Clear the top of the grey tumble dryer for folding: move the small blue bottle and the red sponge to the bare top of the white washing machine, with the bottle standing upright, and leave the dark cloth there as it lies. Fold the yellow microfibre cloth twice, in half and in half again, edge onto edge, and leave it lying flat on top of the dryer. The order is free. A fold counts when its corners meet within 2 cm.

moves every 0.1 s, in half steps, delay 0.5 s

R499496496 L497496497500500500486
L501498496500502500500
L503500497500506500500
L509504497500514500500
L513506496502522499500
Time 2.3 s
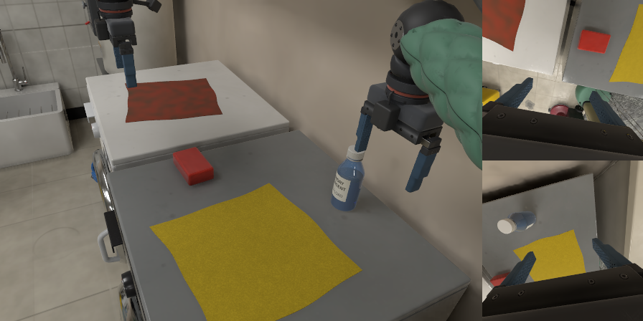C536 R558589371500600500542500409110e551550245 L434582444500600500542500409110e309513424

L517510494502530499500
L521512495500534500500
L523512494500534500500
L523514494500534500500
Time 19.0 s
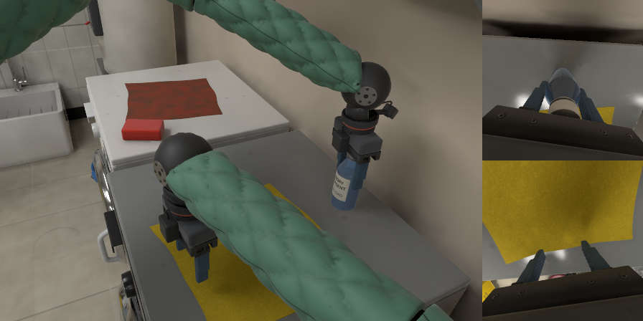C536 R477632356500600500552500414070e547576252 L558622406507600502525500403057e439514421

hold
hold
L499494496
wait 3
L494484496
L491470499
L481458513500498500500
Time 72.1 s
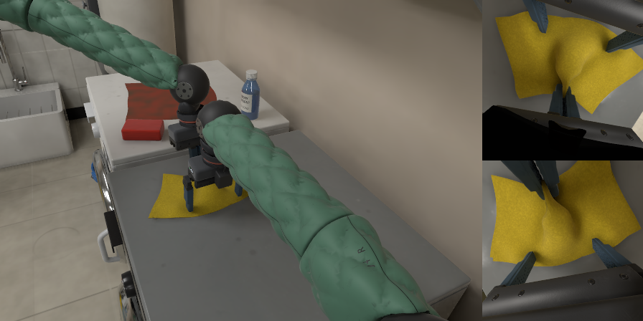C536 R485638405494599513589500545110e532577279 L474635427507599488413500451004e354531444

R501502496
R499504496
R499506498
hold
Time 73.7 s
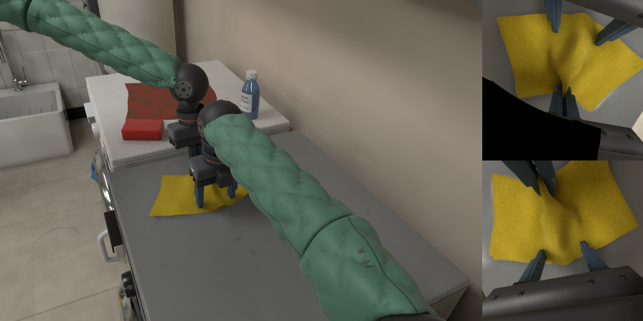C536 R485639406494599513589500545066e532578280 L473635429507599488413500451004e352532444

R491500516500500500490e479500526 L488496515
R489500517502500499490 L489496517
R489500517502500499490 L489496517
R489500517500500500490 L491496516
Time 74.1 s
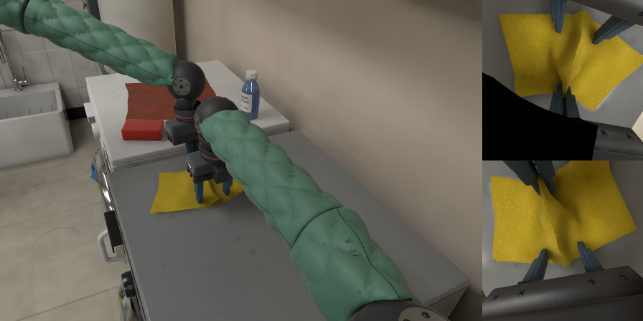C536 R483639410494599512589500545049e529579284 L471635433507599488413501451004e349534444

R489500517500502500490 L491496516
R488502515500502500490 L489496517
R490502514500500500490 L488496515
R490502514500500500491 L490494514
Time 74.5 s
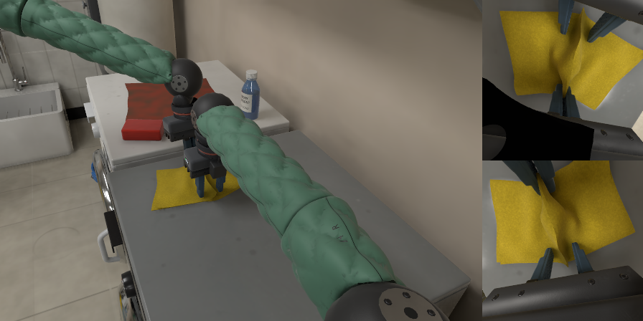C536 R481639414494599513589500545030e527578287 L469636437507599488413500451004e346537444

R492502513500500500494 L492494513
R492502509500500500495 L493496511
R495502504 L493496504
L496494499
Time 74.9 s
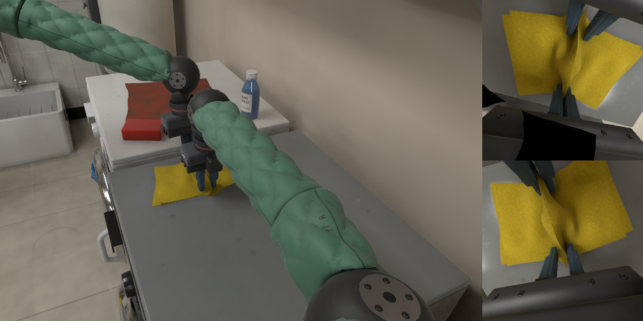C536 R479639418494599513589500545012e523578291 L467636441507599488413501451004e344538444

hold
hold
hold
R502496489 L502494489
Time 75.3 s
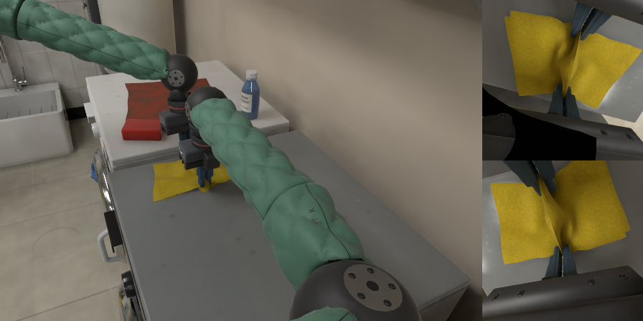C536 R478639421494599513589500545005e521578293 L466636443507599488413500451004e342540443

R508490480 L509494478
R517490463 L518494460
R524492447 L524494445
R530494439e533500459 L528494438
R528496440 L528496438
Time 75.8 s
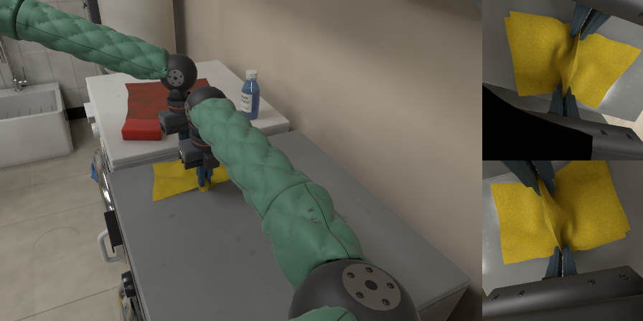C536 R478639420494599513589500545005e522578293 L466636443507599488413501451004e342539443

R528498438 L528498438
R526498439 L528498440e560478503
R528498440 L528496438
R528498444 L525496443
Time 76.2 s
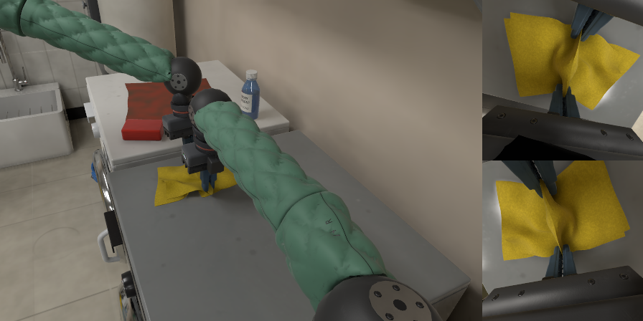C536 R482637412494599513589500545004e529577284 L471635435507599488413501451004e350533444

R521498455 L521496455
R511496471 L511496471
R504498486 L503496484
hold
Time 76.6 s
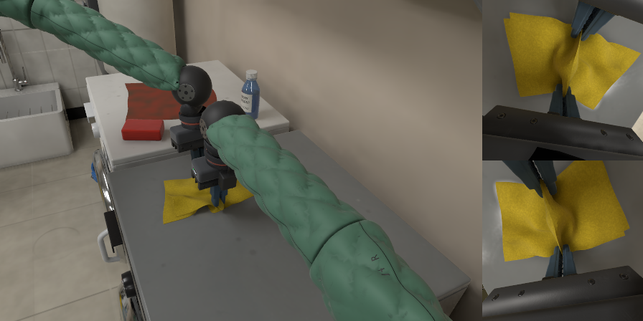C536 R488637399494599513589500545004e537577272 L477635422507599488413501451004e360527444

R499498498
hold
R499496498500500500520
hold
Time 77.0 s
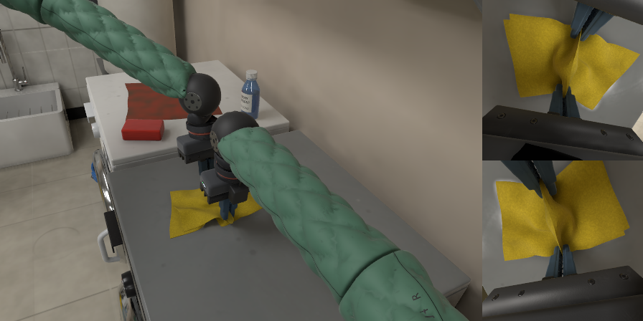C536 R492637391494599513589500545004e541578266 L481635413507599488413500451004e365524443

L499498498
hold
R499496496502500499504
R499488496
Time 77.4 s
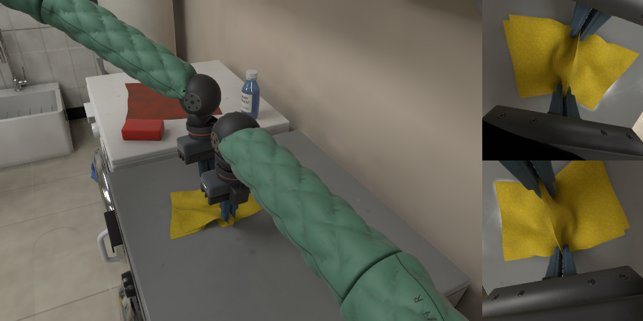C536 R492637391494599512589500545004e541578266 L481635413507599488413501451004e366524444

R499480496500500500522
R497470497e496486512
R491468499500500500529
R487474498
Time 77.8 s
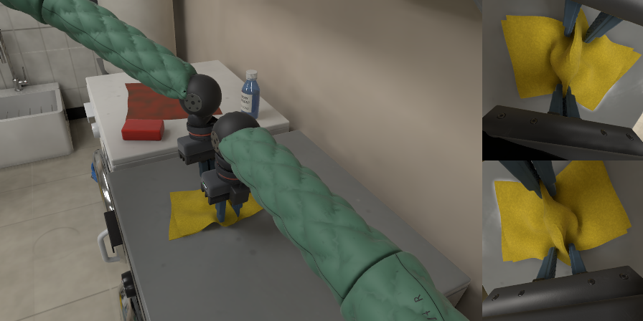C536 R492637391494599512589500545028e541578266 L481635413507599488413500451004e366524444

R482486498500500500519
R484494497
R486498496
R490500497
